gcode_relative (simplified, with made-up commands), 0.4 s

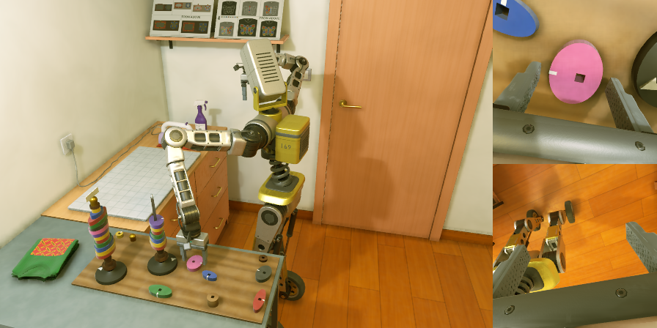R 273 -297 1256, 0 0 -100, 0 -100 0, 110. L 128 562 878, 0 0 -100, 99 14 0, 75. Base. Camera -535 1504 1894, 37 -80 -47, -91 -41 -2

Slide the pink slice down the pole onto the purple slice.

T2 G91 G1 X0.0 Y-0.3 Z-8.3
